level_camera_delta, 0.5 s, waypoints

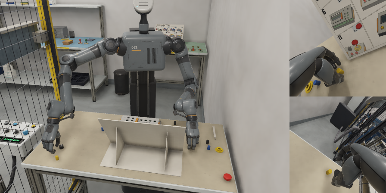R -472 793 947, 0 100 0, -18 0 -98, 14, tips 17 25 108, 26 67 109, 6 43 75, -13 40 66. L 251 836 1039, 0 100 1, -8 -1 100, 28, tips 17 -26 123, 26 -71 124, 6 -70 124, -13 -40 66. Camera 863, 0 45 89, 100 0 0

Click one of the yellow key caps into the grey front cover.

R500500500500500500501t500500500i500499500m500500500r500500500 L500502500500500500492t499497500i500505500m500506500r500500500
